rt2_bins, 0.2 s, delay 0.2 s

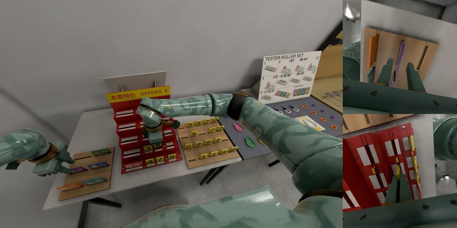R 385 -9 120, 0 -1 -100, -100 0 0, 4. L 376 378 73, 0 1 -100, 100 0 0, 30. Base. Camera 118 -17 591, 66 -15 -74, -22 -98 0

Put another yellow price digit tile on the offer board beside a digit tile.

0 129 129 121 128 128 128 255 128 128 128 128 128 128 186 128 128 128
